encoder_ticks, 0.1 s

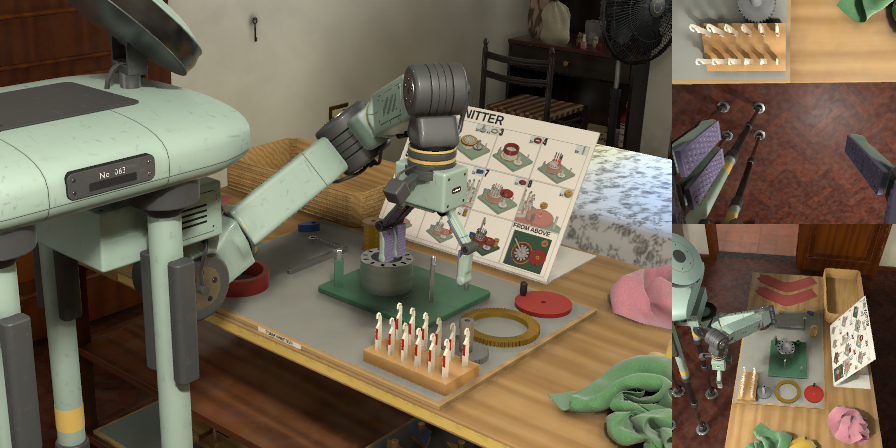R joints 5 114 57 106 55 112 55, 380 -342 230, 0 0 -100, 0 -100 0, 110. Torso joints 581. Base. Camera -648 -1124 763, 69 64 -34, 68 -73 1
2105,3348,2695,3251,2677,3318,2676,110,581,0,0,2048

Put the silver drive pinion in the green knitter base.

2030,3311,2728,3287,2716,3291,2749,74,581,0,0,2048
